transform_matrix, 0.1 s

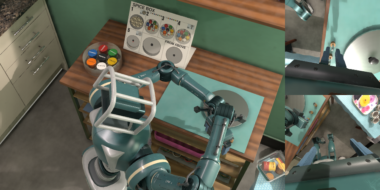R 351 -225 1132, 0 0 -100, 0 -100 0, 110. L 474 -52 872, 0 0 -100, 81 58 0, 19. Base. Camera -147 -690 2348, 22 54 -81, 90 -43 -4
right matrix: 1.000 -0.001 0.001 0.351 -0.001 -1.000 0.000 -0.225 0.001 0.000 -1.000 1.132; gripper: 0.110
left matrix: -0.585 0.811 -0.003 0.474 0.811 0.585 0.004 -0.052 0.005 0.000 -1.000 0.872; gripper: 0.019
base: 0.000 0.000 0.000

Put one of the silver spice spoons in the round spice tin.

left matrix: -0.585 0.811 -0.002 0.475 0.811 0.585 0.004 -0.051 0.004 0.001 -1.000 0.861
